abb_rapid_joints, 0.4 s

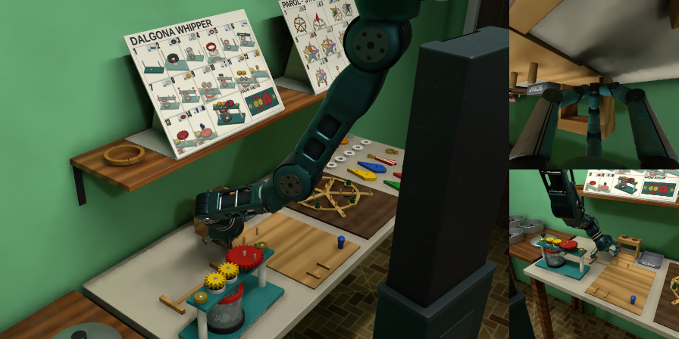R joints -26 18 48 -42 -79 14, 537 50 843, 73 -26 -64, 59 71 39, 8, tips 0 -15 152, 15 8 152, -5 3 151. Torso joints 832. Base. Camera -525 797 1698, 68 -57 -45, -64 -77 0
MoveAbsJ [-25.6,18.5,48.1,-42.2,-79.5,13.9], vmax, fine, tool0;
g_MoveTo 7.9;
Set_thumb [0.0,-14.6,151.6];
Set_index [14.6,8.4,151.9];
Set_middle [-4.6,2.7,151.3];
Set_torso [832.4];
Set_base [0.0,0.0,0.0];

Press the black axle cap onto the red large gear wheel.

MoveAbsJ [-26.9,12.7,65.2,-40.6,-88.2,6.9], vmax, fine, tool0;
g_MoveTo 0.0;
Set_thumb [0.0,-6.9,147.9];
Set_index [2.1,2.4,145.9];
Set_middle [1.4,0.7,148.3];
